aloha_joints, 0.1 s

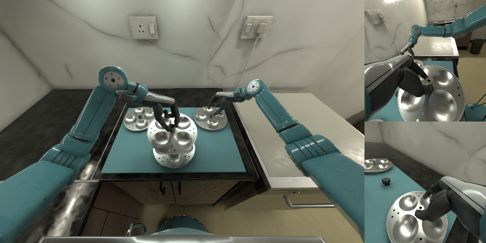R joints 59 25 -34 62 74 -67 -3, 624 -160 71, -20 46 -87, 91 41 0, 24, tips 15 19 124, 16 74 125, 7 43 74. L joints 53 20 -30 106 78 -93 14, 424 35 180, -41 -28 -87, -57 82 0, 8, tips 15 -30 124, 16 -59 125, 7 -45 64. Torso joints 306. Base. Head 0 48. Camera 148 0 510, 67 0 -74, 0 -100 0
[0.927, 0.357, -0.531, 1.857, 1.367, -1.619, 0.237, 0.08, 0.015, -0.030, 0.124, 0.016, -0.059, 0.125, 0.007, -0.045, 0.064, 1.033, 0.440, -0.591, 1.085, 1.297, -1.171, -0.047, 0.25, 0.015, 0.019, 0.124, 0.016, 0.074, 0.125, 0.007, 0.043, 0.074, 0.306, 0.000, 0.000, 0.000, 0.000, 0.837]

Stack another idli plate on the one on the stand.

[0.884, 0.365, -0.543, 1.851, 1.345, -1.589, 0.199, 0.00, 0.016, -0.043, 0.120, 0.018, -0.046, 0.120, 0.007, -0.045, 0.064, 1.033, 0.440, -0.591, 1.086, 1.297, -1.171, -0.047, 0.25, 0.015, 0.020, 0.124, 0.016, 0.073, 0.125, 0.007, 0.043, 0.074, 0.306, 0.000, 0.000, 0.000, 0.000, 0.837]
